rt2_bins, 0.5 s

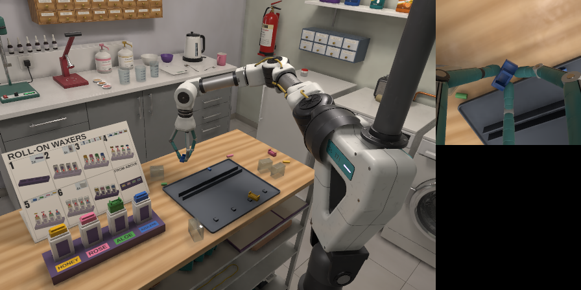R 361 -653 75, 1 0 -100, -94 33 -1, 20, tips 0 -19 199, 12 8 198, -12 8 198. Base. Camera 395 517 811, -13 -86 -49, -99 12 6

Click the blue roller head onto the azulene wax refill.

0 151 191 176 128 128 105 249 128 128 128 128 128 128 128 128 128 128 128 128
